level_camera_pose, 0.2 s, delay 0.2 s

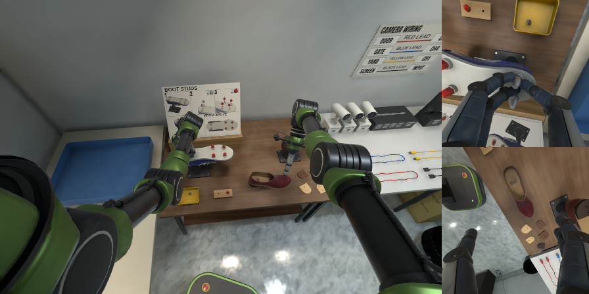R 292 753 502, 0 100 0, 28 0 96, 126, tips 0 -75 146, 12 74 147, -12 74 147. L -169 856 593, 10 100 1, -99 10 -14, 3, tips 0 17 144, 12 -9 147, -12 2 143. Base. Camera 1817, 0 80 60, 100 0 0
R573688376500600500528500596126t500500500i500500500m500500500 L458714398510600501401510486003t500500500i500500500m500500500 B500500500

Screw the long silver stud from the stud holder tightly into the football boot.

L458714398502600497440503580000t500489496i500515493m500496503
